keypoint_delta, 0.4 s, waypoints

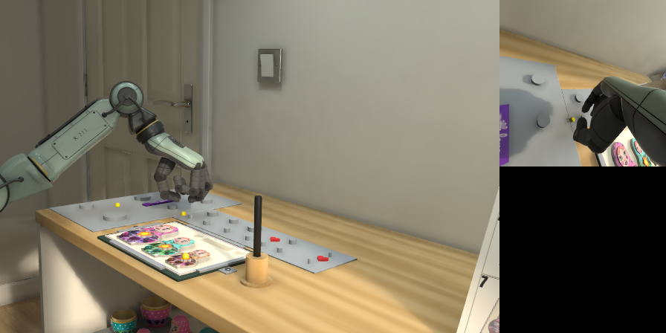R -141 307 1204, 0 100 -1, 100 0 -6, 5, tips 22 39 128, 24 74 131, 8 53 89, -13 49 79. Camera 1140, 0 18 98, 100 -3 0

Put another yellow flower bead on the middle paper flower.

R499530508496500500505500500t500500500i500500500m500500500r500500499
